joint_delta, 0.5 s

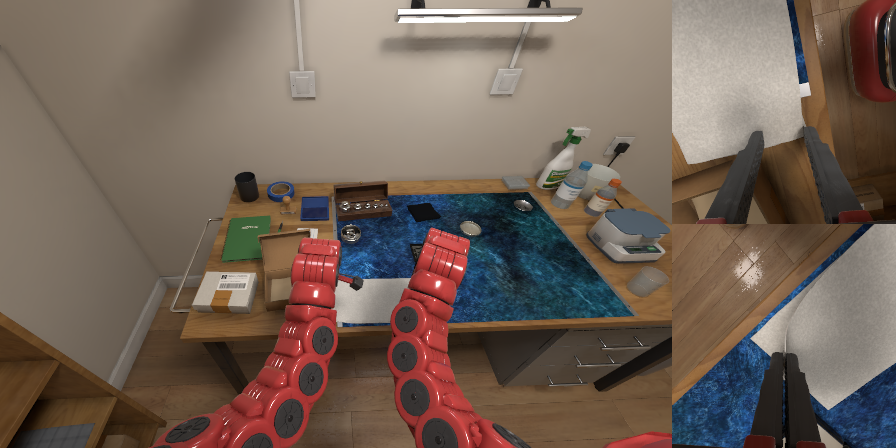R joints 37 12 -31 21 -55 -39 20, 595 -252 795, 5 0 -100, 74 67 4, 2. L joints 13 13 -29 17 -46 -39 90, 591 9 778, 0 0 -100, -99 14 0, 40. Torso joints 634. Camera 167 -4 1506, 73 -3 -69, -4 -100 0

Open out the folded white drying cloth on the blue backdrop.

R500500500500501500501499 L502493505502502507489494
